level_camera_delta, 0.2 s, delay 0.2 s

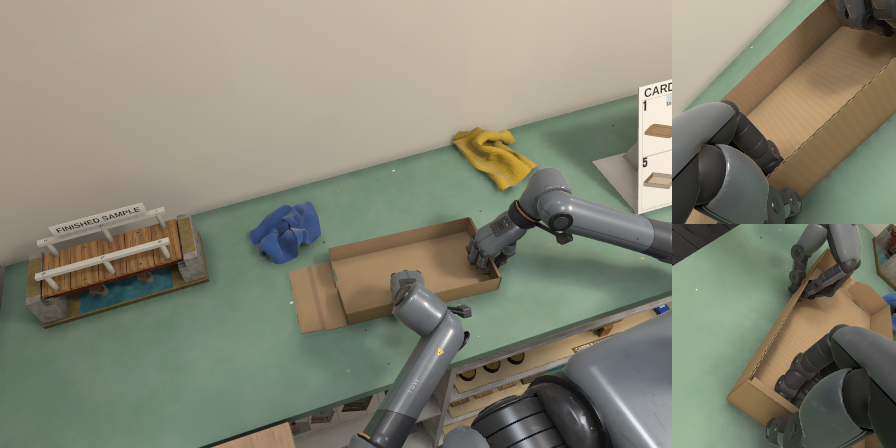R 275 994 676, 6 100 2, -97 6 -22, 5, tips 16 37 123, 25 58 123, 6 59 123, -14 58 119. L 93 1007 592, -1 100 6, 8 6 -100, 0, tips 17 -39 123, 24 -51 125, 6 -50 122, -13 -47 120. Camera 1027, -5 77 63, 100 7 0

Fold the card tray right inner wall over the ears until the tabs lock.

R501510501498501506499t500501500i500499500m500499500r500500500 L499511499498500500500t505464480i498525487m500507496r500505497
